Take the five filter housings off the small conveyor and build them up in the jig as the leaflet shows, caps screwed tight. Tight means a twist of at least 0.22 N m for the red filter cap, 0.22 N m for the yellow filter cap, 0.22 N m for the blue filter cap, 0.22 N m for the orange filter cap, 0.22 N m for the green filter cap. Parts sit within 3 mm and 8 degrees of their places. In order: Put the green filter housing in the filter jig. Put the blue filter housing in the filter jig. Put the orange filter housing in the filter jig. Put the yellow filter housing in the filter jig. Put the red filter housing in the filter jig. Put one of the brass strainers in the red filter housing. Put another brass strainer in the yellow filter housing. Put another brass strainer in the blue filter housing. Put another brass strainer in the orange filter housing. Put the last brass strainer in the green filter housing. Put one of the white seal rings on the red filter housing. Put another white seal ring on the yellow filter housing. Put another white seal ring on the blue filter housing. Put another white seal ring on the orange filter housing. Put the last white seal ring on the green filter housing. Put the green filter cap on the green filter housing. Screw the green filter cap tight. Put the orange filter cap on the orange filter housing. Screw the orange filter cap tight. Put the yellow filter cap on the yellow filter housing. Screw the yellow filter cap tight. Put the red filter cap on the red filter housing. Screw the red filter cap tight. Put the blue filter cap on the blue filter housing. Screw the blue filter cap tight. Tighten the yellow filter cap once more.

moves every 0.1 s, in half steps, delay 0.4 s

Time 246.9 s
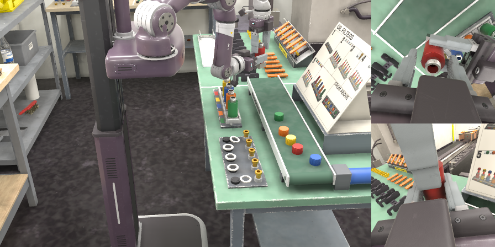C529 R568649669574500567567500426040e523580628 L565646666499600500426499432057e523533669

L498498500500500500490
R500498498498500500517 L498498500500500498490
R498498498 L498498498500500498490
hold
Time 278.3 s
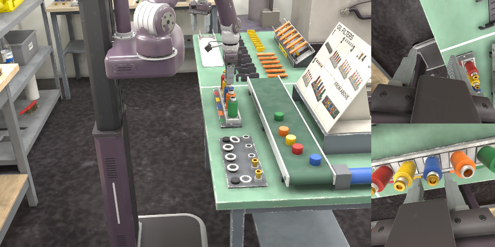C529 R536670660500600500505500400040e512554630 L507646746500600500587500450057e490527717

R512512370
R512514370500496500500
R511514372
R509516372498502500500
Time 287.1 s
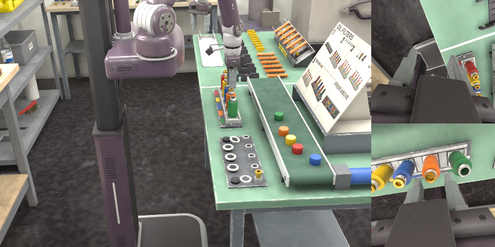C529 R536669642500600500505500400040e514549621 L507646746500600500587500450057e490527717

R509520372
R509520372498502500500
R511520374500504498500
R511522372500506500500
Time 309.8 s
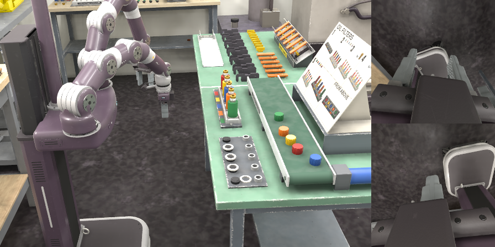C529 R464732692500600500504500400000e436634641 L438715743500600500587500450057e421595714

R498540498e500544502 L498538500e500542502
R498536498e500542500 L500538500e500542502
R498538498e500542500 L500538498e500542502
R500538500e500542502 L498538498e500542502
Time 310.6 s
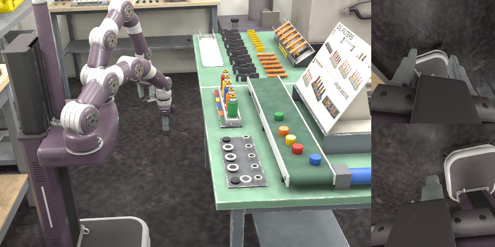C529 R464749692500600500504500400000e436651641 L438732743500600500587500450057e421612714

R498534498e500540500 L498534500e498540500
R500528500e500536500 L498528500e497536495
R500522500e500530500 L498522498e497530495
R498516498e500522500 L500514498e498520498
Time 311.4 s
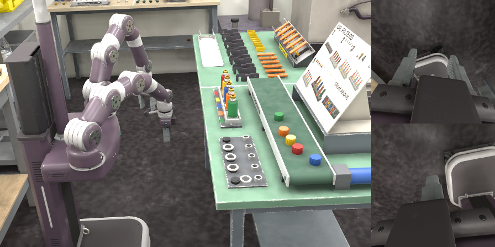C529 R464762692500600500504500400000e436666641 L438745743500600500587500450057e420627713

L498500498
hold
hold
R498504498e500508502 L498504500e500510502
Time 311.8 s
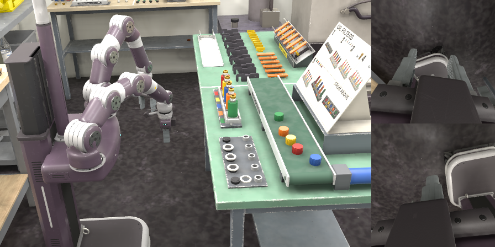C529 R464762692500600500504500400000e436666641 L438745743500600500587500450057e421627713

R498514498e500518502 L498514500e500518502
R498526500e500530502 L498526498e500528502
R500534500e500538502 L498534498e502536502
R498542498e500544502 L498542498e503544505
R500548498e500548502 L500548498e503548506
R498544500e500546502 L500544500e501546504
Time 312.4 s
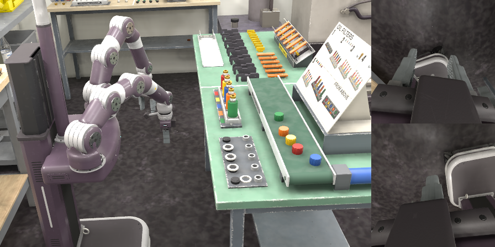C529 R464764692500600500504500400000e436669641 L438748743500600500587500450057e421630714

R498542500e500544500 L498540500e500544502
R498540498e500544500 L498538498e500542502
R500538498e500542500 L498538498e500542502
R500538498e500542500 L500538500e502542502
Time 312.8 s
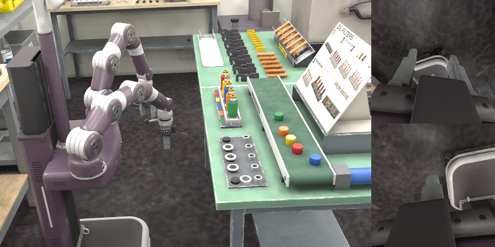C529 R464774692500600500504500400000e436679641 L438758743500600500587500450057e421640714

R498538498e500542500 L500538500e500542502
R498536500e500540500 L498536498e500540500
R498534500e500540502 L498536498e500540500
R498540498e500542502 L498540498e502542502
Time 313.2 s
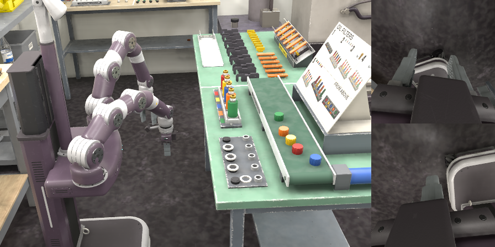C529 R464784692500600500504500400000e436688641 L438767743500600500587500450057e421648715

R500540498e500544502 L500540500e502542502
R500538498e500542500 L500536500e500540502
R500536500e500540500 L498534498e500538500
R498536500e500538502 L498534498e500538500
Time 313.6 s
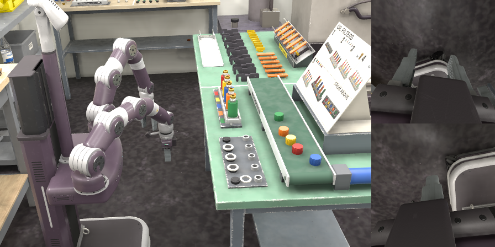C529 R464791692500600500504500400000e436696641 L437775743500600500587500450057e421657715

R498534498e500538500 L498534500e500538502
R498534498e500538500 L500534500e500538502
R500534500e500538500 L498536498e500540502
R500536500e500540502 L498536498e500540500
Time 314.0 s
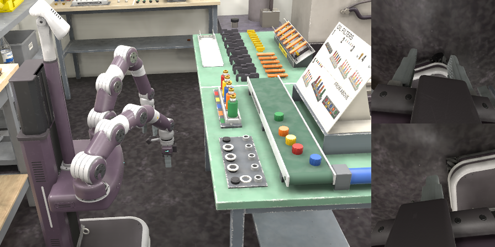C529 R464801692500600500504500400000e436704641 L438784743500600500587500450057e421665714

R498538498e500542500 L498538498e500542502
R498538498e500542500 L500538500e500542502
R500536500e500540500 L500538500e500542500
R500538500e500542500 L500536498e500540500
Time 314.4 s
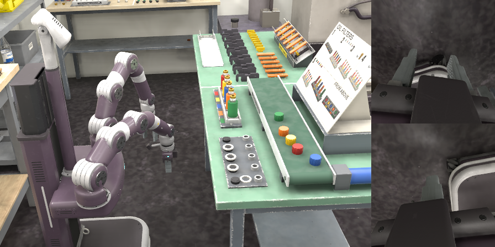C529 R464807692500600500504500400000e436712641 L437791743500600500587500450057e421673714

R498534498e500538500 L498532498e500538500
R498526498e498532500 L498526500e496532497
R498516500e498522500 L498516500e497524495
R500506500 L500506498
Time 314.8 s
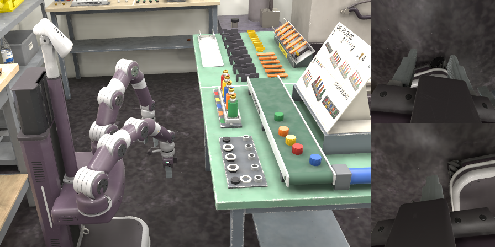C529 R464816692500600500504500400000e436721641 L438799743500600500587500450057e421681714

hold
hold
hold
hold
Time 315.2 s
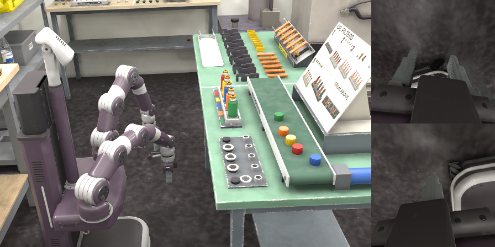C529 R464821692500600500504500400000e436725641 L437804743500600500587500450057e420686713

R497498465500494500500 L504510484498506502500
R496494429500488500500 L511522465493512505500
R496490397500484500500 L518536440490522511500
R495490374500482500500 L521546422488528513500
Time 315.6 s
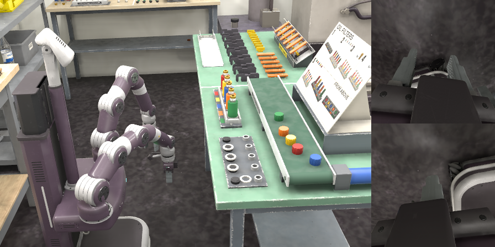C529 R464821691500600500505500400000e436725641 L438804743500600500586500450057e421686713

R495490360500482502500 L517554403484534516500
R495490356498482502500 L511558392481538518500
R493490356498484500500 L499558389483540520500
R493490356498488500540 L487554387483540522500
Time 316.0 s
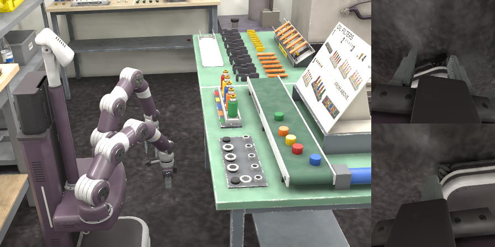C529 R463820672500600501515501401000e437712632 L441812732492600494578503438057e429691713

R493490356498492500540 L473550385481538524500
R493492356498496502534 L463548386481538524500
R493492356498500502500 L448544390482536526500
R493492356498506500500 L436538394482534528500
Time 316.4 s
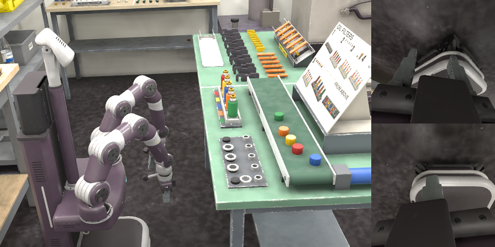C529 R462818642500600501526501403019e439700617 L441824709474596487557504418057e444701708

R493492356498510500500 L425532401482530530500
R493494356496516499500 L416526406484526532500
R495494358496520499500 L407522411486522532500
R496494366498522500500 L402518416485516534500
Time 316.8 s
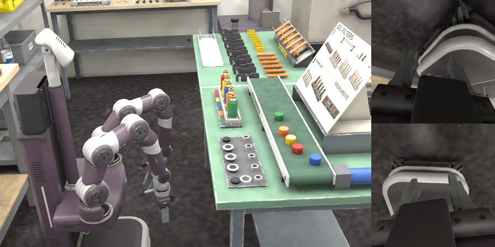C529 R461817612500600502526502403053e441694599 L431833686452586486532502405057e459714695

R495494386498520502500 L397514424487510535500
R496496413496518501500 L399512430489504533500
R497498449 L401512438492500529500
R499498480498504500500 L406512447493496525500
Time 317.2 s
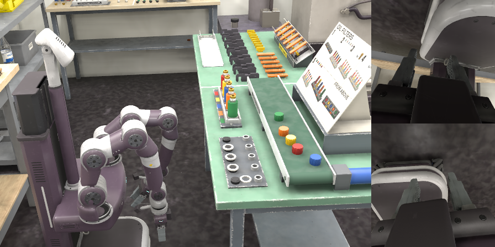C529 R460816583500600502513502401053e443691580 L412839668430570488516499401057e467730676

L411514454495494522500
L417516460498492516500
L429518470501492510500
R498500500 L444520480501492506500e472548466
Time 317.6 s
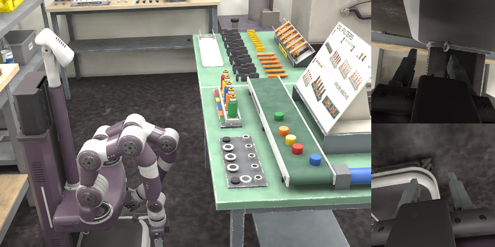C529 R460815571500600501505501400053e442690572 L391841655416553487514497401057e466748658

Re498502502 L461516489501492504500e483538479
L475510495
L488504498
L496502499
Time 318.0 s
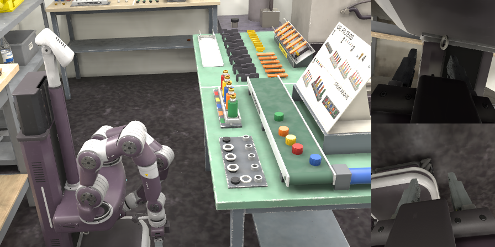C529 R460815570500600500505500400053e442690572 L376845648412544484517499401057e459760646

hold
hold
hold
hold
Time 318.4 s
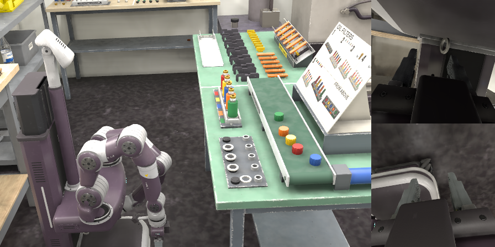C529 R460815570500600500505500400053e442690572 L373847648412544482520500402057e458763645

R500498502
L500500500
hold
L500500500
hold
L500500500
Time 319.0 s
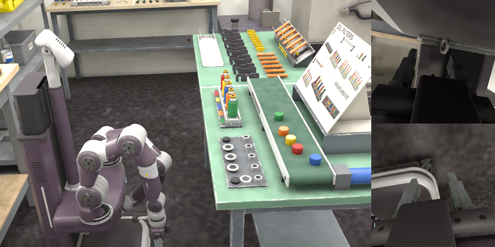C529 R460815571500600500505500400053e442690572 L373847648412544482520500402057e458763645

Re502500500 Le509506495
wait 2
L498504488500506500479
L493508475502512502500
L491512464502516502500
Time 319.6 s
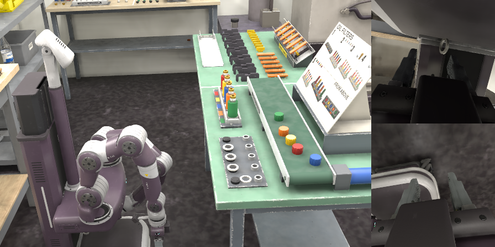C529 R460815571500600500505500400053e442690572 L373847648412544482520500402057e459764645

L489514464500516502500
L483514474498512502500
L476514485
L473514492
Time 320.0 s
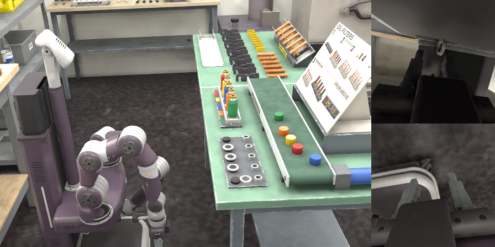C529 R460815571500600500505500400053e442690572 L372849643410543490512501401036e452764630

L472512498
L476510499
L480510499
L488506500
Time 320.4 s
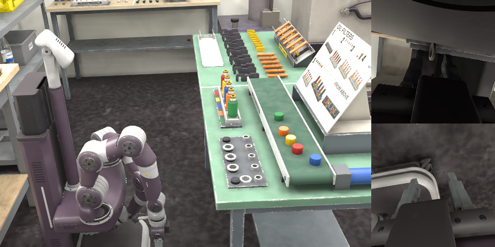C529 R460815571500600500505500400053e442690572 L367852639410542495506501400036e441766620

hold
L500500500
hold
hold
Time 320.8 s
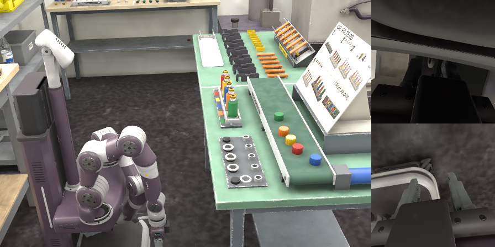C529 R460815571500600500505500400053e442690572 L364854639410542494506500400036e436768617

hold
hold
L499500504
L499500508500500500464
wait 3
L500498500
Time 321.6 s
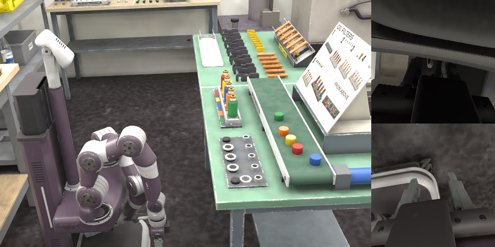C529 R460815571500600500505500400053e442690572 L364854639410542494507500400005e437769618

L508494501
L518490502
L526486502
L528484502
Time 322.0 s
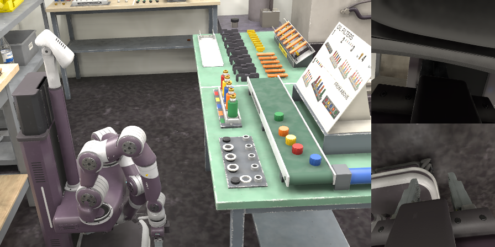C529 R460815571500600500505500400053e442690572 L364853639410542494506500400005e437769618

L526484503
L522486503
L512492502
hold
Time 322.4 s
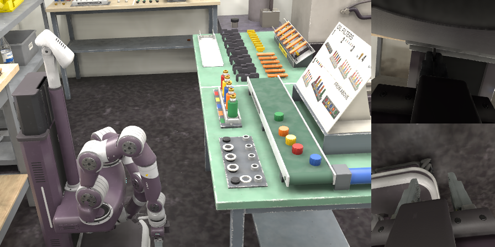C529 R460815571500600500505500400053e442690572 L369851640410542494507500400005e444765622

hold
L509494505500502498500
L525486509498506498500
L544480518499512496500
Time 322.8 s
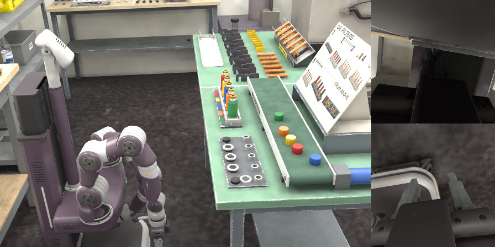C529 R460815571500600500505500400053e442690572 L372849640410542494506500400005e447763624

L559478526499516492500
L576478535500516486500
L592480539501518480500
L602482540500516474500
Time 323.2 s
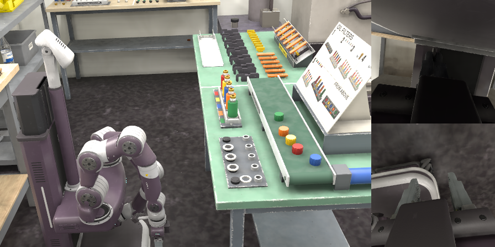C529 R460815571500600500505500400053e442690572 L377847642410544497503499400005e452759627

L607484541500512470500
L612484539501506466500
L614482538499502462500
L614478538499498460500
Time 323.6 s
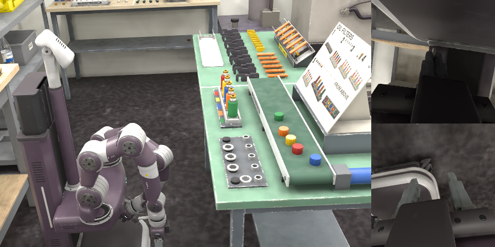C529 R460815571500600500505500400053e442690572 L395842650417556505492498400005e462745638

L614474538500494458500
L614468538500490458500
L609460541502488458500
L605454547502484458500
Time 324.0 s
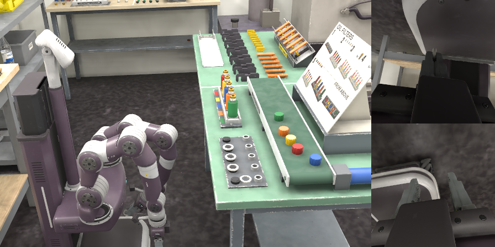C529 R460815571500600500505500400053e442690572 L419839658435576505492499400005e466727653

L600448550502482458500
L595442555504482458500
L587436558506482458500
L571438558507484465500
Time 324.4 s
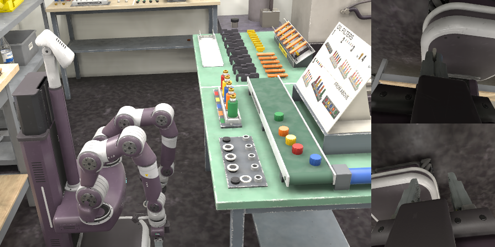C529 R460815571500600500505500400053e442690572 L444830667464593498503499400005e461709667

L558444552506486471500
L539458540505490478500
L523472525504494484500
L510486514
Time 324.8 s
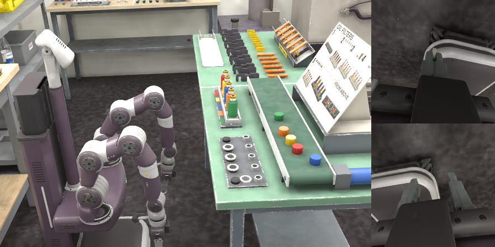C529 R460815571500600500505500400053e442690572 L460819678488599498514500401005e451694677

L503494505500498498500
hold
hold
hold
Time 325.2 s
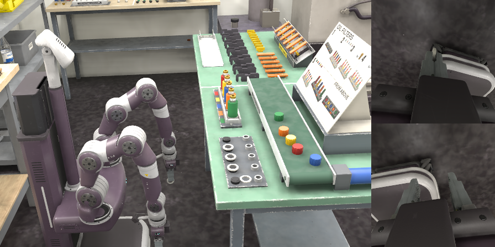C529 R460815571500600500505500400053e442690572 L466813684500600500519500402005e445689680

hold
L498498500
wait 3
R500496500 L498494500
R500490500e500490500 L498488500e504488501
R498482500e502484500 L500482500e504484501
R498476500e502476500 L500478500e506478501
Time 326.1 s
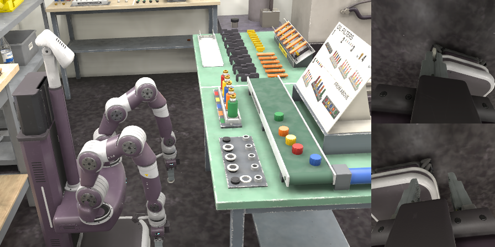C529 R460815571500600500505500400053e442690572 L466813684500600500519500402005e445689680

R498470500e500472500 L498470500e502472500
R500462500e502464500 L498462500e502462500
R500458500e502458500 L500458500e502458500
R500452500e502454500 L500452500e500454500
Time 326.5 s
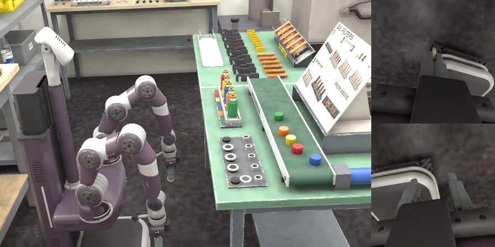C529 R460812571500600500505500400053e442687572 L466809684499600500519500402005e446686680

R498446500e498448500 L500446500e496448499
R498440500e492444501 L500440500e492444499
R500442500e492446501 L498442500e494446499
R500448500e498450500 L498448500e498450500
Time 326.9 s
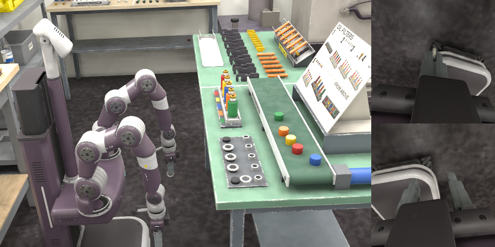C529 R460803571500600500505500400053e442678572 L466801684500600500519500402005e446677680

R500454500e502454500 L500454500e502454500
R498452500e500454500 L500452500e500454500
R498452500e500454500 L498452500e500452500
R498452500e500454500 L498452502e500452500
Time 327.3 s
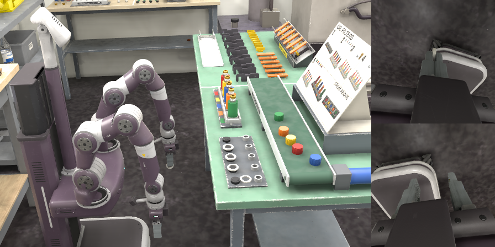C529 R460790571500600500505500400053e441667572 L466788684500600500519500402005e444665680

R500454500e500454500 L498454500e500454500
R500456500e502456500 L500456500e500456500
R500454500e500456500 L498454500e500456500
R498456500e500456500 L498454500e500456500
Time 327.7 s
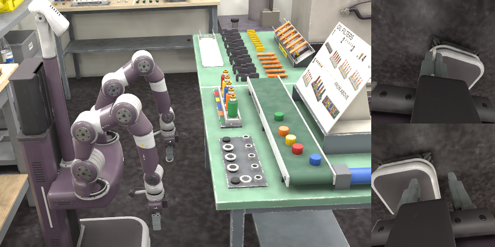C529 R460780571500600500505500400053e441657572 L466778684500600500519500402005e444655680

R498458500e502458500 L498456500e502458500
R498456500e500456500 L500456500e500456500
R500454500e500456500 L500456500e500456500
R498456500e502456500 L498456500e500458500
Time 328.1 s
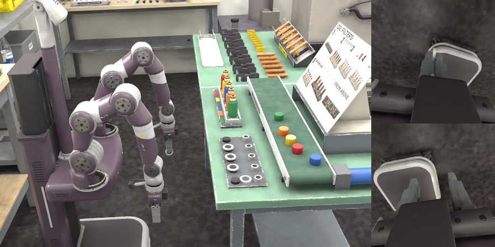C529 R460772571500600500505500400053e441648572 L466769684500600500519500402005e444646680

R498454500e500456500 L498454500e500456500
R498456500e500456500 L498454500e500456500
R498454500e500456500 L498454500e500456500
R500456500e502458500 L498456500e502458500
